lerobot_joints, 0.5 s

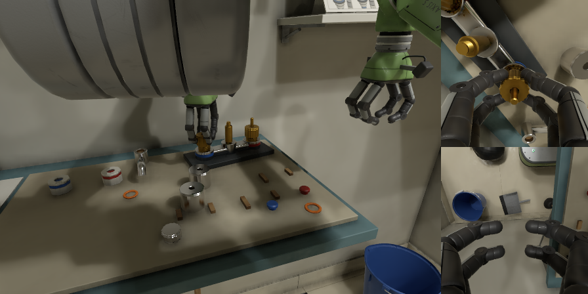R joints 13 -37 90 59 120 147 18, 425 -278 138, 0 0 -100, 0 100 0, 26, tips 19 -21 131, 18 21 131, -18 21 130, -18 -21 130. L joints -13 16 60 20 39 -117 23, 594 82 83, 0 0 -100, -88 48 0, 16, tips 20 15 145, 18 -16 145, -18 -16 146, -18 16 146. Torso joints 788. Base. Camera -35 187 336, 89 -21 -41, -24 -97 -3
{"right_j1.pos": 13.0, "right_j2.pos": -36.8, "right_j3.pos": 90.4, "right_j4.pos": 58.8, "right_j5.pos": 120.4, "right_j6.pos": 147.2, "right_j7.pos": 17.5, "right_grip.pos": 21, "right_thumb_x.pos": 18.6, "right_thumb_y.pos": -21.4, "right_thumb_z.pos": 130.5, "right_index_x.pos": 18.4, "right_index_y.pos": 21.0, "right_index_z.pos": 130.5, "right_middle_x.pos": -18.4, "right_middle_y.pos": 21.0, "right_middle_z.pos": 130.1, "right_ring_x.pos": -18.4, "right_ring_y.pos": -21.0, "right_ring_z.pos": 130.2, "left_j1.pos": -12.7, "left_j2.pos": 15.7, "left_j3.pos": 59.6, "left_j4.pos": 19.9, "left_j5.pos": 39.2, "left_j6.pos": -117.0, "left_j7.pos": 23.4, "left_grip.pos": 12, "left_thumb_x.pos": 19.6, "left_thumb_y.pos": 15.5, "left_thumb_z.pos": 145.5, "left_index_x.pos": 18.4, "left_index_y.pos": -16.3, "left_index_z.pos": 145.3, "left_middle_x.pos": -18.4, "left_middle_y.pos": -16.5, "left_middle_z.pos": 145.5, "left_ring_x.pos": -18.4, "left_ring_y.pos": 15.9, "left_ring_z.pos": 145.6, "t1.pos": 787.6, "forward.pos": 0.0, "left.pos": 0.0, "turn_left.pos": 0.0}

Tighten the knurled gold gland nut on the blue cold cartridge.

{"right_j1.pos": 13.0, "right_j2.pos": -36.7, "right_j3.pos": 90.3, "right_j4.pos": 58.7, "right_j5.pos": 120.4, "right_j6.pos": 147.2, "right_j7.pos": 17.6, "right_grip.pos": 21, "right_thumb_x.pos": 18.6, "right_thumb_y.pos": -21.9, "right_thumb_z.pos": 130.5, "right_index_x.pos": 18.4, "right_index_y.pos": 21.6, "right_index_z.pos": 130.6, "right_middle_x.pos": -18.4, "right_middle_y.pos": 20.8, "right_middle_z.pos": 129.9, "right_ring_x.pos": -18.4, "right_ring_y.pos": -20.8, "right_ring_z.pos": 129.9, "left_j1.pos": -12.7, "left_j2.pos": 16.4, "left_j3.pos": 53.2, "left_j4.pos": 28.6, "left_j5.pos": 41.6, "left_j6.pos": -121.4, "left_j7.pos": -38.1, "left_grip.pos": 1, "left_thumb_x.pos": 18.2, "left_thumb_y.pos": 0.1, "left_thumb_z.pos": 138.8, "left_index_x.pos": 18.4, "left_index_y.pos": 5.4, "left_index_z.pos": 135.6, "left_middle_x.pos": -18.4, "left_middle_y.pos": 6.1, "left_middle_z.pos": 134.9, "left_ring_x.pos": -18.4, "left_ring_y.pos": -7.6, "left_ring_z.pos": 134.9, "t1.pos": 787.5, "forward.pos": 0.1, "left.pos": 0.0, "turn_left.pos": 0.0}
